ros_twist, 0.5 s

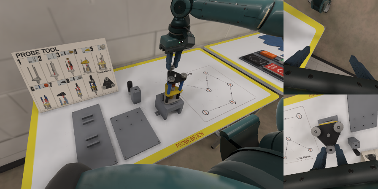R 463 -347 1054, 0 0 -100, 1 100 0, 25. L 278 361 967, 0 -1 -100, -29 96 -1, 110. Base. Head -26 46. Camera 102 -35 1356, 63 -30 -72, -43 -90 0

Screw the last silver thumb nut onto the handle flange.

right_twist: {linear: {x: -0.001, y: 0.001, z: -0.005}, angular: {x: 0.00, y: 0.00, z: 0.00}}
right_gripper: {position: 0.000}
left_twist: {linear: {x: 0.000, y: 0.000, z: 0.000}, angular: {x: 0.00, y: 0.00, z: 0.00}}
left_gripper: {position: 0.110}
cmd_vel: {linear: {x: 0.000, y: 0.000}, angular: {z: 0.000}}
head: {pan: 0.00, tilt: 0.00}
